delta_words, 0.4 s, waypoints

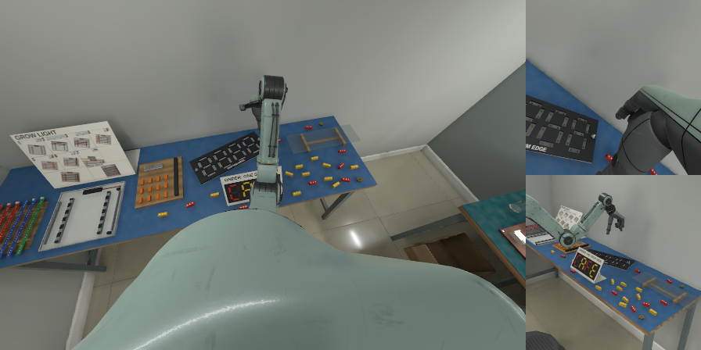R -22 555 617, 0 100 0, -26 0 96, 80, tips 20 -13 147, 20 121 150, 8 52 90, -14 48 80. Base. Camera 868, 0 86 51, 100 0 0

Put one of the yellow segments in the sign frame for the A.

R down 66 open 1t500500500i500504498m500500500r500500500
